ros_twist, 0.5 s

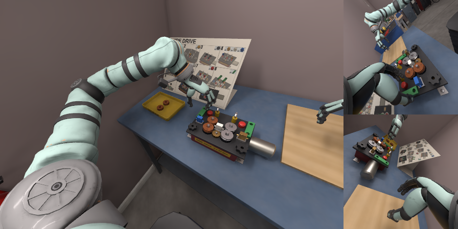R 570 -178 126, 0 0 -100, 48 88 0, 49, tips 12 8 104, 20 69 105, 6 70 105. L 496 177 129, 1 1 -100, -26 97 1, 45, tips 13 -11 105, 20 -67 106, 6 -68 105. Base. Camera 191 50 415, 54 47 -70, 55 -83 -13

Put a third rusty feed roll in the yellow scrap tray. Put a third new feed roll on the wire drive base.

right_twist: {linear: {x: 0.109, y: -0.212, z: -0.038}, angular: {x: 0.00, y: 0.00, z: -0.54}}
right_gripper: {position: 0.049}
right_thumb: {thumb_x: 0.000, thumb_y: 0.000, thumb_z: 0.000}
right_index: {index_x: 0.000, index_y: 0.000, index_z: 0.000}
right_middle: {middle_x: 0.000, middle_y: 0.000, middle_z: 0.000}
left_twist: {linear: {x: -0.011, y: -0.109, z: -0.028}, angular: {x: 0.00, y: 0.01, z: -0.38}}
left_gripper: {position: 0.045}
left_thumb: {thumb_x: 0.000, thumb_y: 0.000, thumb_z: 0.000}
left_index: {index_x: 0.000, index_y: 0.000, index_z: 0.000}
left_middle: {middle_x: 0.000, middle_y: 0.000, middle_z: 0.000}
cmd_vel: {linear: {x: 0.000, y: 0.000}, angular: {z: 0.000}}
